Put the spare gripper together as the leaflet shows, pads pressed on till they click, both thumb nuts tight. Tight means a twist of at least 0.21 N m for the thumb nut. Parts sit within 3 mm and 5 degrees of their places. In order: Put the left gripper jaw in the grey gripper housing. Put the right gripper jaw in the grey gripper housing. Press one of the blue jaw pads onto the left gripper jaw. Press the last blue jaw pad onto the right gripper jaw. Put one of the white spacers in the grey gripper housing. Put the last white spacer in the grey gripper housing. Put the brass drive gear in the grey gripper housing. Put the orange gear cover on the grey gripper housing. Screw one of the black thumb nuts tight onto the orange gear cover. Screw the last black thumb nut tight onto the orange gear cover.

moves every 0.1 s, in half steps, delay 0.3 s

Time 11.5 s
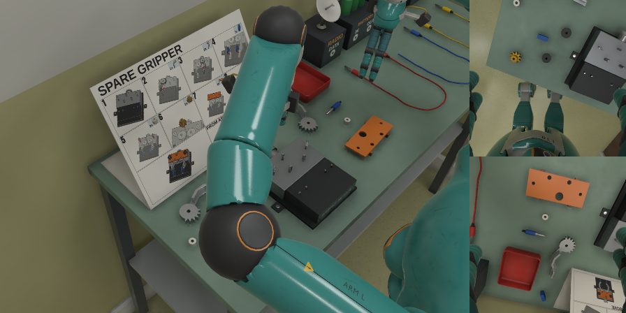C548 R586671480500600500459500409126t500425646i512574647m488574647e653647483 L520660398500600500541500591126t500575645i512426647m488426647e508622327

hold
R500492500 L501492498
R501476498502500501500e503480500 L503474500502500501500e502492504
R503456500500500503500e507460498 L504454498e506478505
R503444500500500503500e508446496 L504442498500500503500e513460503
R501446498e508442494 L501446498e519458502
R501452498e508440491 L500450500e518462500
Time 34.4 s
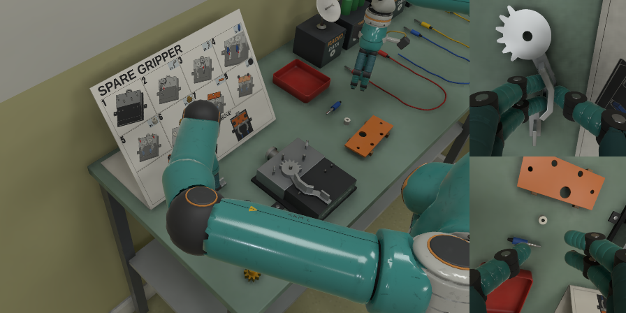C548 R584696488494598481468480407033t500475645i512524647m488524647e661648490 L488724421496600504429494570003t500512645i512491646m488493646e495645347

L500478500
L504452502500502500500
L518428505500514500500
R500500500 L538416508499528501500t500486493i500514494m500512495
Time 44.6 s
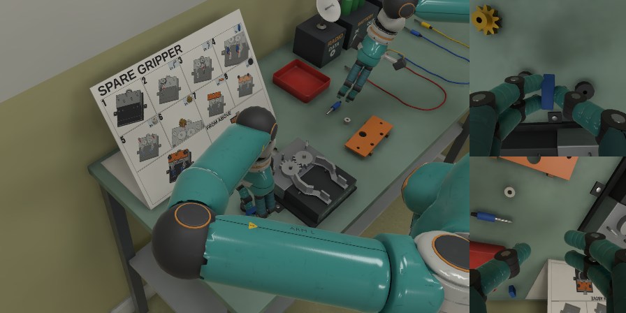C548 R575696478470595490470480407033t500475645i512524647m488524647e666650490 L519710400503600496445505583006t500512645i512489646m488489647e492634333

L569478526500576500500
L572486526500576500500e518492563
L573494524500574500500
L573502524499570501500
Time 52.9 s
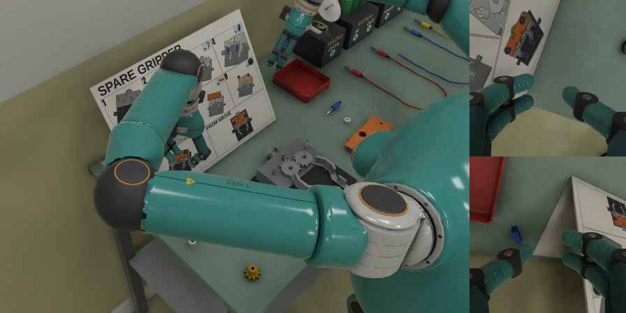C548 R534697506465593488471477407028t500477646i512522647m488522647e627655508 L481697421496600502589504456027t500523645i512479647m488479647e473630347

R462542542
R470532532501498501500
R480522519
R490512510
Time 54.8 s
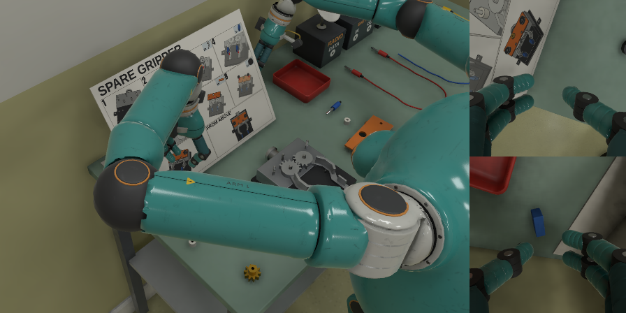C548 R521715519466593486476477406028t500477646i512522647m488522647e612662503 L480697421496600502589504456027t500523645i512479647m488479647e473630347

R500516500
hold
hold
Rt500505500i500495500m500496500
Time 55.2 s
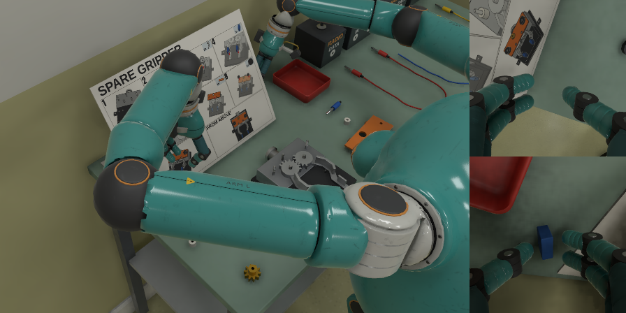C548 R521724519467593484481477405028t500477646i512522647m488522647e610667502 L480697421496600502589504456027t500523645i512479647m488479647e473630347

Ri500494500m500495500
Rt500505500i500494500m500495500
Rt500505500i500494500m500495500
Rt500505500i500494500m500495500
Rt500505500i500494500m500495500
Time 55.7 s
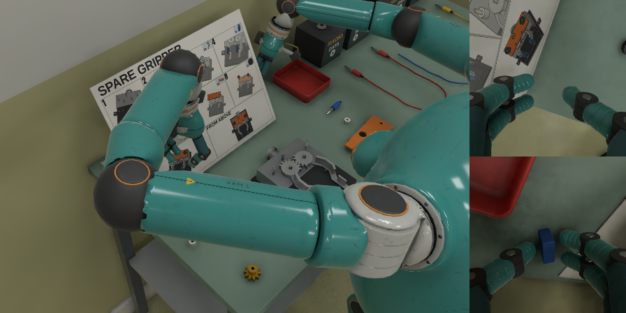C548 R521725519467593484481477405022t500480646i512519647m488519647e610667502 L480697421496600502589504456027t500523645i512479647m488479647e473630347

Rt500505500i500494500m500495500
Rt500501500i500498500m500499500
Rt500509496i500493497m500494497
Rt500516492i500487494m500488495
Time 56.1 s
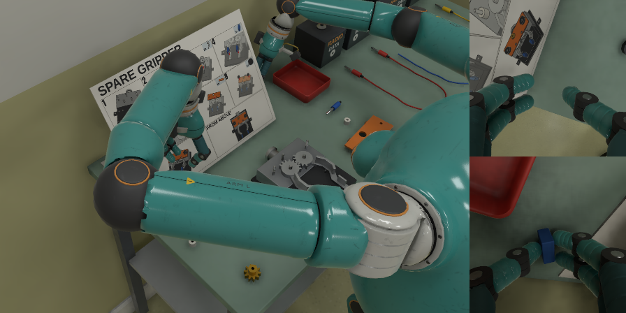C548 R521725519467593484481477405011t500486646i512512647m488514647e610667502 L480697421496600502589504456027t500523645i512479647m488479647e473630347

Rt500522488i500483491m500484492
Rt500521489i500484492m500485493
Ri500483492m500484493
hold
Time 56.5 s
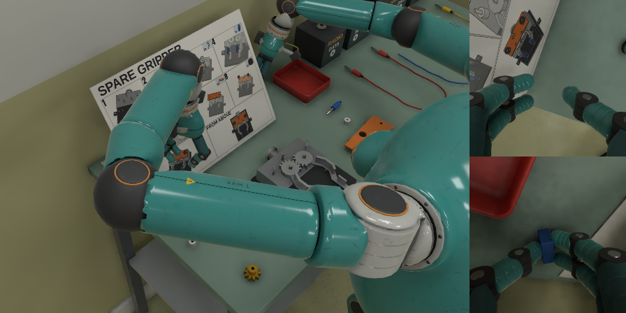C548 R521725519467593484481477405007t500487645i512510647m488512646e610667502 L480697421496600502589504456027t500523645i512479647m488479647e473630347

hold
R499478499
R499450499
R499420499e503456511
R499404496e503448514
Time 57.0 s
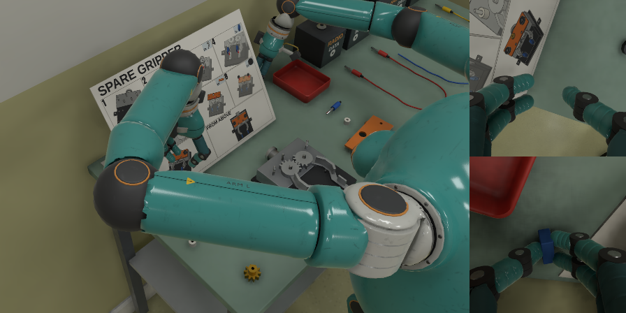C548 R521724519467593484481477405007t500488645i512510647m488512646e610667502 L480697421496600502589504456027t500523645i512479647m488479647e473630347

R510396490501504499500
R525410476504508496500
R543440456510516496500
R559484435511524495500
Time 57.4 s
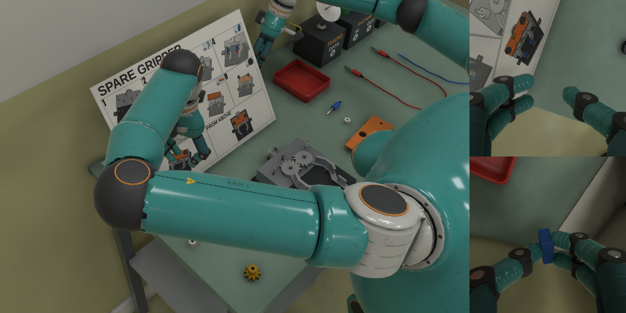C548 R521706518466593485480477405006t500488645i512510647m488512646e611659504 L480697421496600502589504456027t500523645i512479647m488479647e473630346

R564504419509528495500
R561504408506530494500
R557502401503530497500
R555500398500528497500
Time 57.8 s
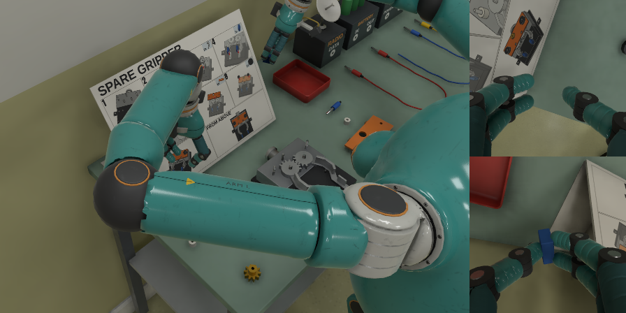C548 R531696508468595496466485407006t500488645i512510647m488512646e622653508 L481697421496600502589504456027t500523645i512479647m488479647e473630347

R553498396499528499500
R555500398499528499500e494496500
R550500402500528500500e480498497
R544500410500526500500
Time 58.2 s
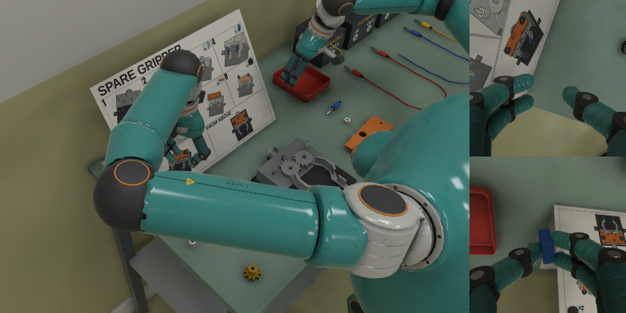C548 R544696486470595506446488416006t500488645i512510647m488512646e630653509 L480697421496600502589504456027t500523645i512479647m488479647e473630347

R531510431500520500500
R519522457499512499500
R510518479
R504508493499502499500
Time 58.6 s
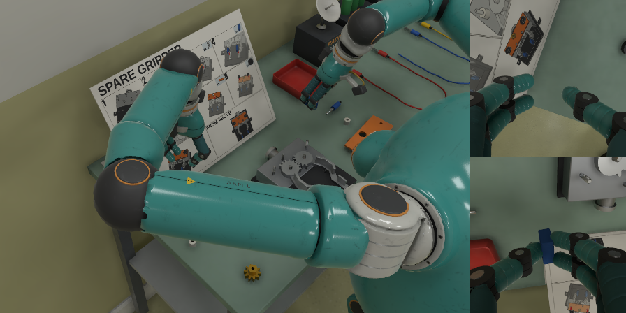C548 R554696466471595513431488429006t500488645i512510647m488512646e627653508 L480697421496600502589504456027t500523645i512479647m488479647e473630346

hold
hold
hold
B495502500
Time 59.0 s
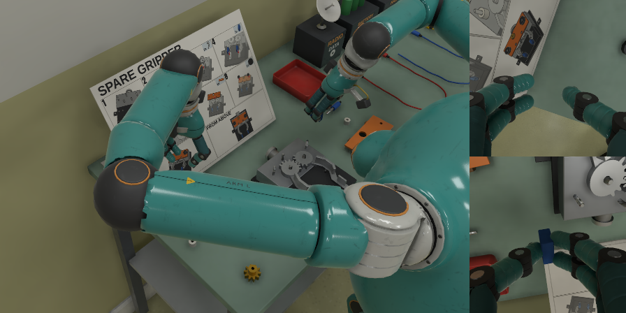C548 R556700462472595513428489432006t500488645i512510647m488512646e623656507 L481697421496600502589504456027t500523645i512479647m488479647e473630347

B484508500
B470515500
B458520499
B451523499
B449525500
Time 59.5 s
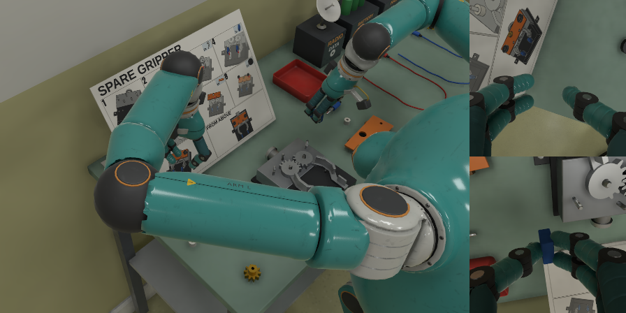C548 R557700460473595513428488432006t500488645i512510647m488512646e624656505 L481697420496600501589504456027t500523645i512479647m488479647e474630344

B451524500
B459520499
B469515499
B483508500
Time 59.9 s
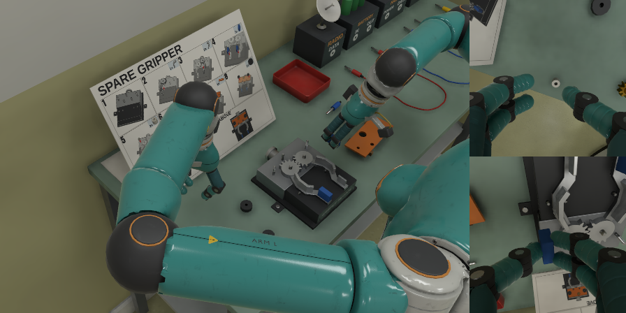C548 R565699438472595513428488432006t500488645i512510647m488512646e632656484 L489697397496600502589504455027t500523645i512479647m488479647e482630323

hold
hold
hold
hold
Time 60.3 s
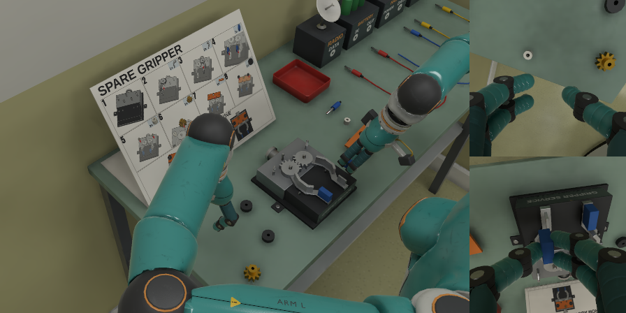C548 R571699422472595514428489432006t500488645i512510647m488512646e638656469 L495696382496600502589505455027t500523645i512479647m488479647e487630308

hold
hold
hold
hold
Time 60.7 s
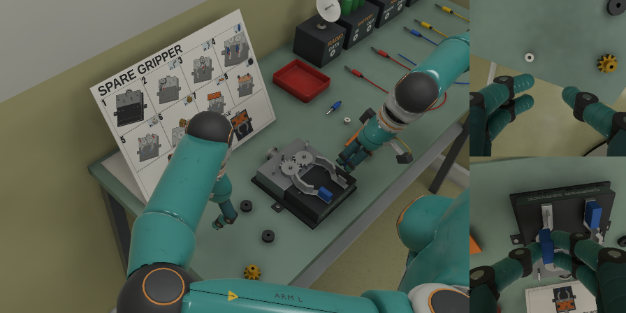C548 R570700424472595513428489432006t500488645i512510647m488512646e637656469 L494697384496600502589504455027t500523645i512479647m488479647e487630309

hold
R497512497
R493524496
R493526496500498500500
